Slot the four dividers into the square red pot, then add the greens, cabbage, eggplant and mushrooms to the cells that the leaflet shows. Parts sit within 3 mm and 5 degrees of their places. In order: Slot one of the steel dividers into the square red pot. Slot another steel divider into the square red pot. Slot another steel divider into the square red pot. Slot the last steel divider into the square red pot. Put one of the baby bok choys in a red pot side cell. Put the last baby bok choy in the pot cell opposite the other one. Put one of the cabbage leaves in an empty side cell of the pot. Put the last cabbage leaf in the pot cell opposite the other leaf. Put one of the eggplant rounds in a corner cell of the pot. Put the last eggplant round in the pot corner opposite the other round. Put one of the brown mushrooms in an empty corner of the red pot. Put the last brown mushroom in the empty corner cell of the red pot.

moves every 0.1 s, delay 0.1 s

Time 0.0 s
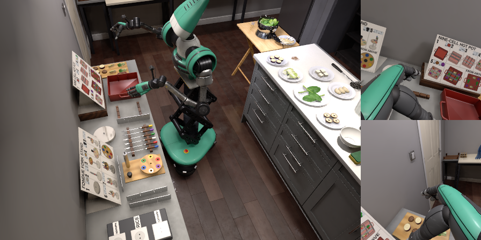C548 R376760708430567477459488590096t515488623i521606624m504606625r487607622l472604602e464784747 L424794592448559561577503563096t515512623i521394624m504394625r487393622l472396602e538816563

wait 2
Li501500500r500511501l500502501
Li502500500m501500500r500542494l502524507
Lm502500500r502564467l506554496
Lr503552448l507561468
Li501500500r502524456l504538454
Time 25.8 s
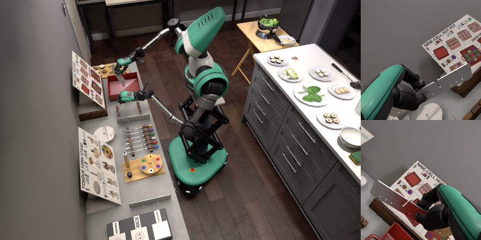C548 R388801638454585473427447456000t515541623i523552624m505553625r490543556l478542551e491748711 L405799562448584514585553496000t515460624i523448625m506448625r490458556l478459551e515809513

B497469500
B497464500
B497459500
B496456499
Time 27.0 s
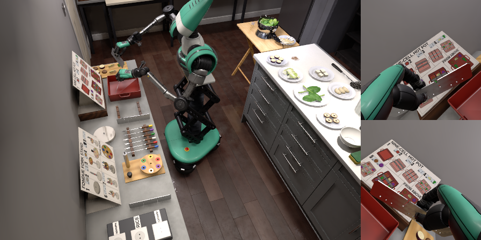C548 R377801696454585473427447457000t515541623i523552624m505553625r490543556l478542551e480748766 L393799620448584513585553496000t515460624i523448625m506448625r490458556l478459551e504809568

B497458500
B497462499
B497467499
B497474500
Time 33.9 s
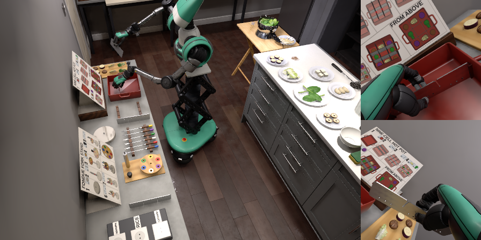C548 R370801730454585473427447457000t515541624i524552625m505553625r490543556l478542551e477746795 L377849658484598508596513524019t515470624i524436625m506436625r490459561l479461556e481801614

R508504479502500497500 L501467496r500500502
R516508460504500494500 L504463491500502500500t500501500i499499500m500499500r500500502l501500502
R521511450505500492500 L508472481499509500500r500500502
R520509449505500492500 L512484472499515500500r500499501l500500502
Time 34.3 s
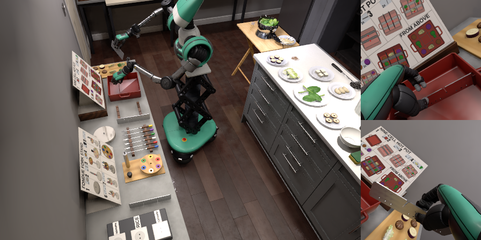C548 R373803721458587475425451455000t515541624i524552625m505553625r490543556l478542551e474748794 L377836656484598508596514523020t515471624i524436625m506435625r490461564l479461558e480800610

R520510450505500492500 L514493465499518500500r500499501e516499456
R520510451505500492500t502518493 L515497462499519500500t500501500i500499500m500499500
R521511451504500492500 L515499462499520500500
R521511450504500492500 L516500462499519500500
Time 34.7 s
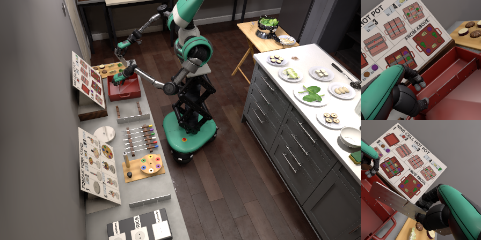C548 R382808699469593482420464452000t515541624i524552625m505553625r490543556l478542551e465759789 L383832642486599509599515498022t515472624i523435625m506434625r490460566l478461560e486800593

R520511452505500492500 L516499462499519501500
R518512454505500493500 L516498461499519501500t500501500i500499500m500499500
R516517459504500494500 L515498460499519500500
R514522465503500495500 L514498460499519500500t500502500i500499500
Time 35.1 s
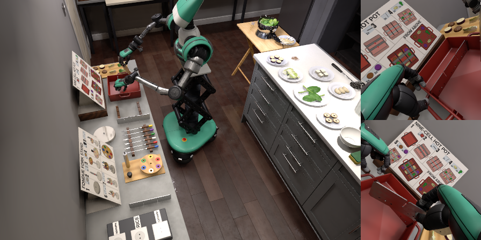C548 R391814679481597488416478451000t515541624i524552625m505553625r490543556l478542551e453772776 L390831626487599511594515470024t515472624i523434625m506433625r490460566l478461560e495796577

R513525470502500495500 L514499461500519500500
R511524474502500496500 L515499462500519500500i500499500m500499500
R507515484 L515499462499519500500
L515499461499519501500i500499500
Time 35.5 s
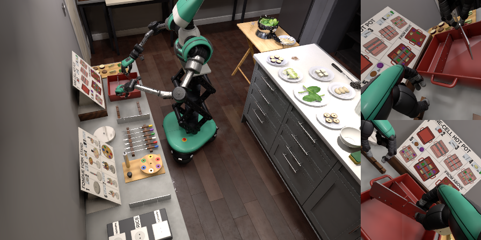C548 R396825665488599492415486450000t515541624i524552625m505553625r490543556l478542551e447781763 L396831609490599513582515444026t515474624i523433625m506433625r490460566l478461560e500790567

L515498462499519501500
L516499463499519500500t500501500i500499500m500499500
L515499462499518500500
L515499462498518500500i500499500m500499500
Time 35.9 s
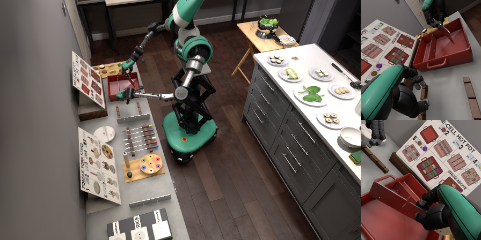C548 R397826664488599493415486450000t515541624i524552625m505553625r490543556l478542551e447782762 L403830592493599513562515423027t515474624i523432625m506432625r490460566l478461560e502786564

L515499462498519500500
L515499462498519500500t501502501i500499500m500499500
L514499462498519500500
L513499465498518500500
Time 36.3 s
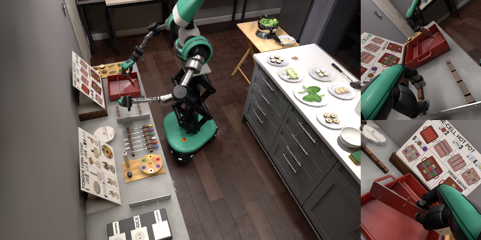C548 R397826664488599493415486450000t515541624i524552625m505553625r490543556l478542551e447782762 L409830576495599513538514409029t515475624i523431625m506431625r490460566l478461560e499782563

L508499479499511499500
Rt503518492i497490495m500491495 L503500493
hold
hold
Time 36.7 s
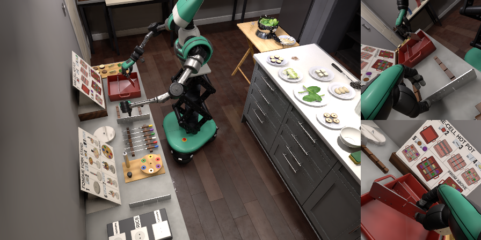C548 R397826664488599493415486450000t515541624i524552625m505553625r490543556l478542551e447782762 L413830566497599512522513403032t515477625i523430625m506430625r490460566l478461560e493778564

hold
hold
R498505498501503499500
R497511497501506499500
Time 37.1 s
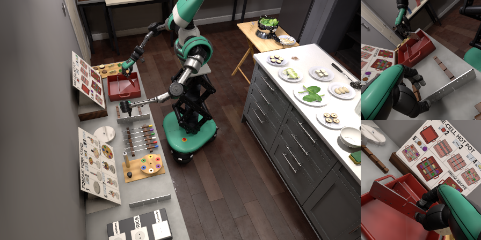C548 R397826664488599493415486450000t515541623i524552624m506553625r490543556l478542551e447782762 L413830566497599512522512403031t515477625i523430625m506430625r490460566l478461560e493778564

R498517498
R499518499500502500500
R500513500500508500500
R501505499500515500500
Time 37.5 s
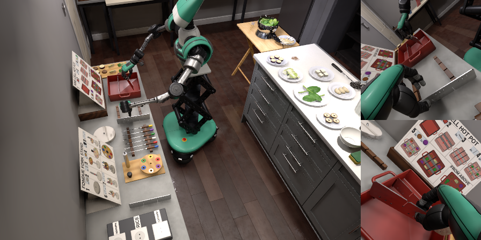C548 R396833663489599494412488455000t515541623i524552624m506553625r490543556l478542551e448786759 L413830566497599512522512403031t515477625i523430625m506430625r490460566l478461560e493778564

R500500499500519501500
R500500499500518501500
R500499499500511500500
hold
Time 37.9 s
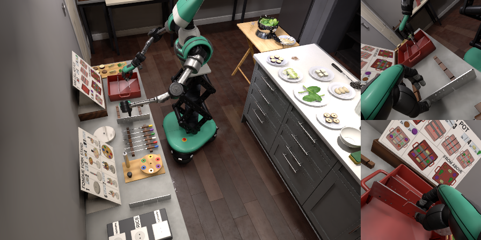C548 R396835663488599497403487478000t515541623i524552624m506553625r490543556l478542551e448791753 L413830566497599512522512403031t515477625i523430625m506430625r490460566l478461560e493778564

hold
hold
R501501501500501500500
R501503501
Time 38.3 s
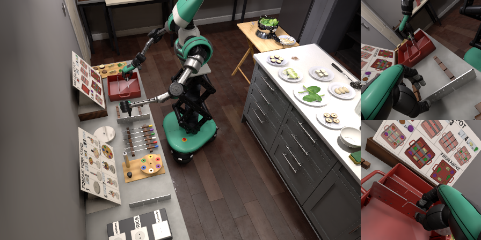C548 R396835663488599497403487481000t515541623i524552624m506553625r490543556l478542551e448791752 L413830566497599512522512403031t515477625i523430625m506430625r490460566l478461560e493778564

R501508501499501500500
R500511501
R500508501
hold
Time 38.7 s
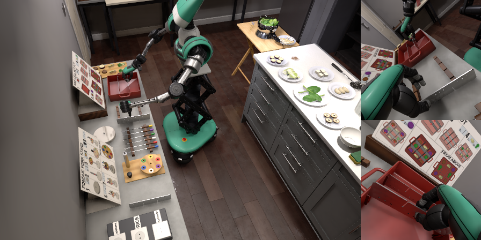C548 R396838663488599497402487483000t515541623i524552624m506553625r490543556l478542551e449792752 L413830566497599512522512403031t515477625i523430625m506430625r490460566l478461560e493778564

hold
hold
hold
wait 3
R501505500e499499500
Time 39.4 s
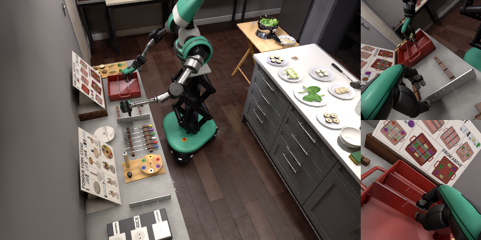C548 R396839663488599497402487483000t515541623i524552624m506553625r490543556l478542551e449793752 L413830566497599512522512403031t515477625i523430625m506430625r490460566l478461560e493778564

R501512500e500501499
R500516501e502503499
R500516501
R500515500
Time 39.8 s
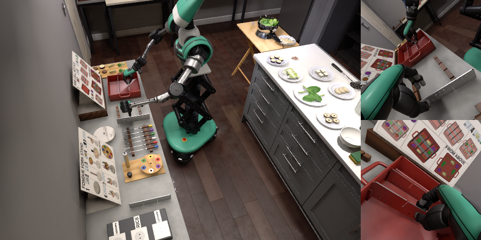C548 R396844663488599497402487483000t515541623i524552624m506553625r490543556l478542551e449793752 L413830566497599512522512403031t515477625i523430625m506430625r490460566l478461560e493779564

R501514500
R501508500
R500503501t503514495i498493497m500494497
Rt501505498i499498499m500498499
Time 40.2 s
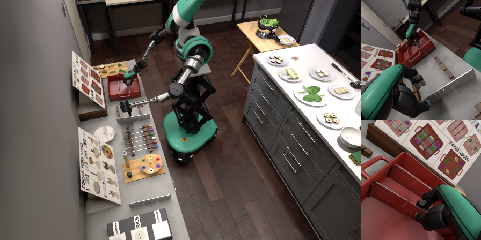C548 R396849663487599496402487483000t515541623i524552624m506553624r490543556l478542551e451795751 L413830566497599512522512403031t515477625i523430625m506430625r490460566l478461560e493778564

Rt500499500i500501500m500501500
Rt500499500i500501500m500501500
Rt500498500i500502500m500502500
Rt500498500i500502500m500502500
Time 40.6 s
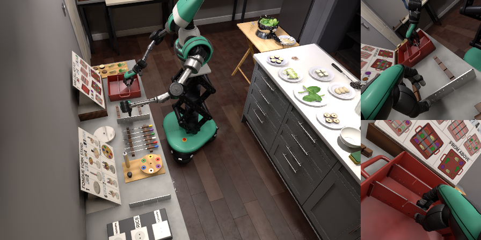C548 R396849663488599497402487483000t515539624i524554625m506554625r490543556l478542551e451795751 L413830566497599512522512403031t515477625i523430625m506430625r490460566l478461560e493778564

Rt500494500i500506500m500507500r500499501l500499501
Rt500492500i500509500m500509500r500499502l501498504
Ri500508501r500498506l500499503
Rt500496501i500505501r500499504l501498505
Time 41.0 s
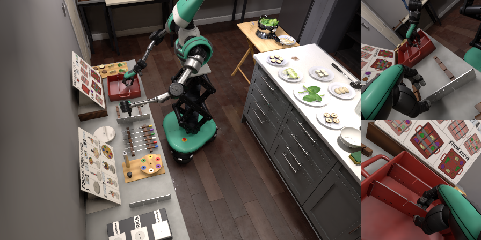C548 R396849663488599497402487483014t515532624i524561624m506562625r490542557l478541553e451795751 L413830566497599512522512403031t515477625i523430625m506430625r490460566l478461560e493778564

R500498500t500498501r500499506l500500503
R500489500i500501500r500499505l500500503
R500477500l500500502
R498465504r500500502
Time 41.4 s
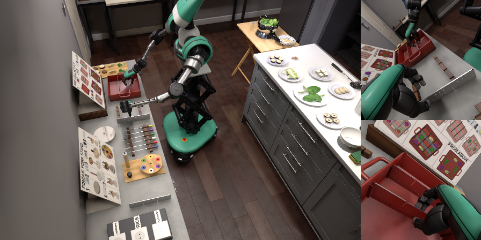C548 R396846663488599497402487483020t515529625i524564625m506564625r490540564l478540557e450794752 L413830566497599512522512403031t515477625i523430625m506430625r490460566l478461560e493778564

R495458510501499501500t500499500i500501500m500501501l501500501e492484512
R490463522501496505500l501500501e497479525
R484472535500494509500t500498500i500502500m500502500e506477537
R481478543500493511500e513474544
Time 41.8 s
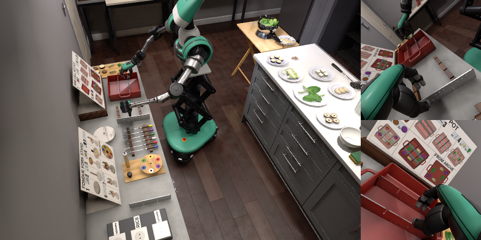C548 R393830670482598497404482479022t515528625i524565625m506565626r490540566l479540559e448788758 L413830566497599512522512403031t515477625i523430625m506430625r490460566l478461560e493778564

R480480546500492512500l500499501
R480480546500492512500t500499500i500501500m500501500
R481481546500492511500t500499500i500501500m500501500
R480481546500492511500i500501500m500501500
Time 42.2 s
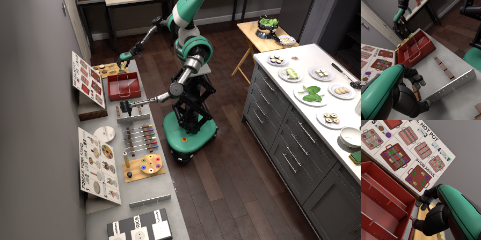C548 R383821690466594494412466468025t515527625i524567625m506567625r490540566l478539559e456776776 L413830566497599512522512403031t515477625i523430625m506430625r490460566l478461560e493779564

R479481547500493512500t500498500i500502500m500502500
R479481547500493512500i500501500
R479481547500492512500t500498500i500502500
R479480547500492512500i500501500m500501500
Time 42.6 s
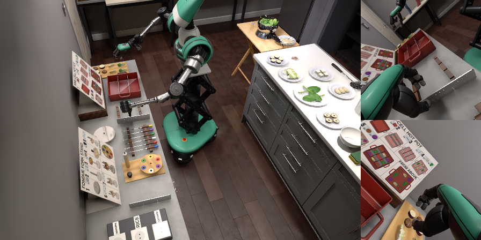C548 R374813710451586490423451458028t515525625i524568625m506569625r490540566l478539560e466762789 L413830566497599512522512403031t515477625i523430625m506430625r490460566l478461560e493779564

R480481544500493511500t500499500i500501500m500501500
R484486535500494508500
R488490525500496506500
R490491520500497505500
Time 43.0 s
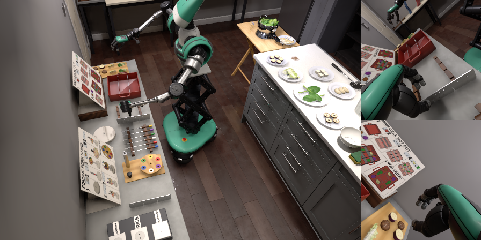C548 R366805727440579485436441451030t515524625i524569625m506570625r490540566l478539560e473751794 L413830566497599512522512403031t515477625i523430625m506430625r490460566l478461560e493779564

R491492520500497505500
R493494516500497504500
R497497508
hold
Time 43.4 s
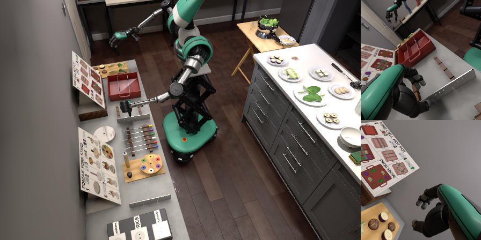C548 R362802735436575482442438448030t515524625i524569625m506570625r490540566l478539560e474749794 L413830566497599512522512403031t515477625i523430625m506430625r490460566l478461560e493779564

R500499500
hold
hold
L504515506502500501500
L507530511503500501500
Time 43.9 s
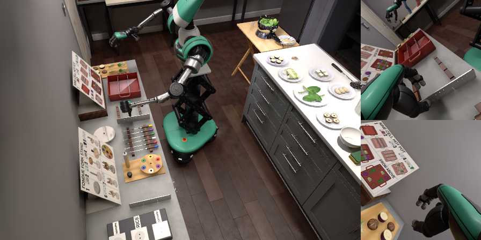C548 R362802735436575482442438448030t515524625i524569625m506570625r490540566l478539560e474749794 L413830566497599512522512403031t515477625i523430625m506430625r490460566l478461560e493779564

L509536513503500501500
L507533511503499501500e505511504
L504529506
L502524502
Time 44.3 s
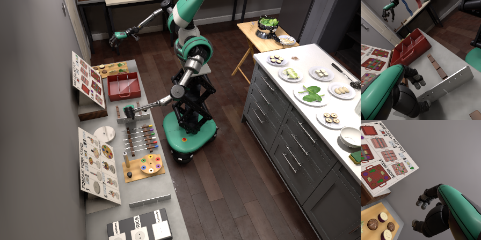C548 R362802735436575482442437448030t515524625i524569625m506570625r490540566l478539560e474748794 L416845572496599517523517404032t515477625i523430625m506430625r490460566l478461560e496784566

L500515501
hold
hold
Lt500496500i500502500m500502500
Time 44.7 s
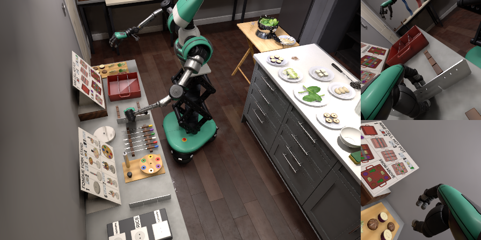C548 R362802735436575482442438448030t515524625i524569625m506570625r490540566l478539560e474748794 L416850572496598517523517404032t515477625i523430625m506430625r490460566l478461560e494786568

Lt500494500i500504500m500505500
hold
Lt500495500i500504500m500505500
Lt500495500i500504500m500505500
